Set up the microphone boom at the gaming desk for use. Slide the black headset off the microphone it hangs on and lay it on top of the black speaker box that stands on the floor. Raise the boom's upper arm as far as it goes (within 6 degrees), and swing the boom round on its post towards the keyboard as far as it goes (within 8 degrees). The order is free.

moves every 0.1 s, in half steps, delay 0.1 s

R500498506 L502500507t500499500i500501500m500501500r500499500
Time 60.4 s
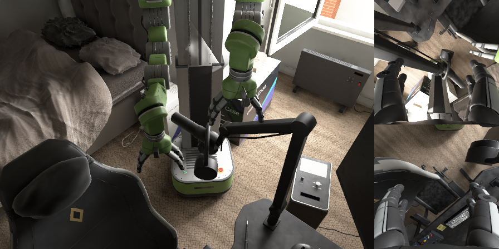C546 R468693392500600500600500504126t518426647i518574647m482574647r482426647e465654466 L529644399500600499400500496126t518574647i518426647m482426647r482574647e544608471

L502496504496504499500t500494500i500506500m500506500r500494500
R500496508497500500500 L500490503490508499500t500488500i500512500m500512500r500488500
R500494511 L496484502483514498500t500489500i500512500m500512500r500488500
R499494516494500500500e498506511 L493478502477520495500i500503500m500503500r500497500
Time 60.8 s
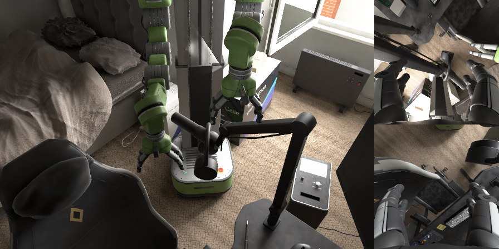C546 R468693392500600499600500504126t518426647i518574647m482574647r482426647e465655466 L529643398500600495400500500114t518565647i518435647m482435647r482565647e544609472

R498494520494500500500e496506521 L494476500474524492500t500496502i500510502m500510502r500490502
R497494527492502500500 L493476502474524492500t500504500i500502500m500502500r500498500
R497492530490502499500 L492480500474524492500t500500499
R494492533490502499500e495518534 L493484499471524492500t500498499i500499499m500499499r500501499
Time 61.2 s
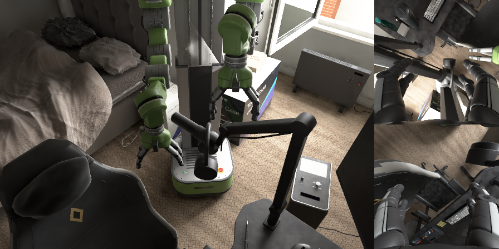C546 R467692396500600493600500504126t518426647i518574647m482574647r482426647e465657471 L528638397502597476402506516104t518562648i518442648m482442648r482558648e543616476

R491492536490504499500e494514538 L494488497471522490500t500493501i500508501m500508501r500492501e494546519
R488492539489504500500e494512541 L497490497471520490500t500484501i500524500m500524500r500476500e495540523
R486492539489504500500e492516544 L497492497471520490500t500496500i500505500m500505500r500495500e497540524
R483492539489506500500 L494492497470520488500t500504499i500491499m500491499r500509499
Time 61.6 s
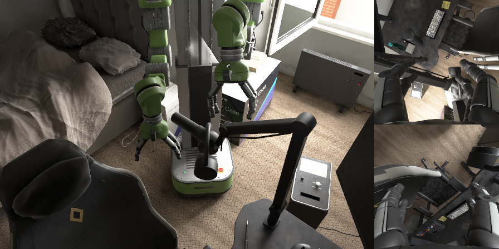C546 R465691402500599485600500501126t518426647i518574647m482574647r482426647e464662480 L526636395503590456406518529080t518551648i518455648m482455648r482545648e541625481

R480494542489508500500e492516547 L494494497470520488500t500509499
R476492543490510502500 L497492497471518487500
R472492545490510502500 L499494499470516485500i500497499m500497499r500503499
R468492546492510500500 L499494499470516485500
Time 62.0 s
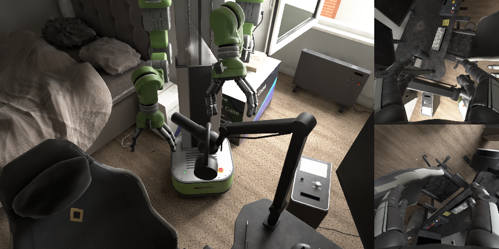C546 R460689412498597475600500494126t518426647i518574647m482574647r482426647e461667494 L525634393504576435414535537101t518559647i518441647m482441647r482559647e540639487

R460494548492512500500 L499494499470514485500
R456496547492514500500 L501494499468514484500
R452498548493516502500 L503494500468512484500
R448498550494516503500 L504492501468512484500
